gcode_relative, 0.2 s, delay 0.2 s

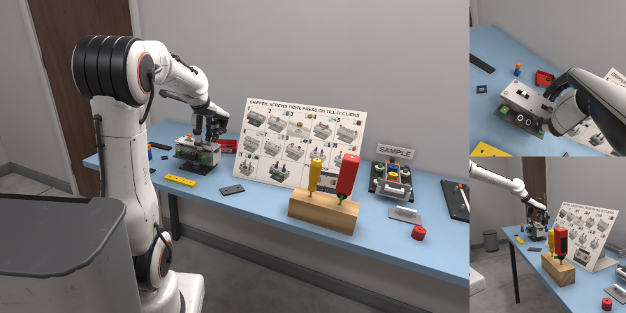R 633 -43 933, 4 5 -100, 94 -35 2, 55, tips 21 27 177, 33 104 178, 9 104 177, -14 60 80, -31 59 73. Base. Camera -353 -218 1391, 89 6 -46, 8 -100 2

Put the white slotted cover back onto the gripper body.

G91 G1 X0.2 Y0.0 Z-4.3 A0.2 B-0.3 C0.5 S40.4
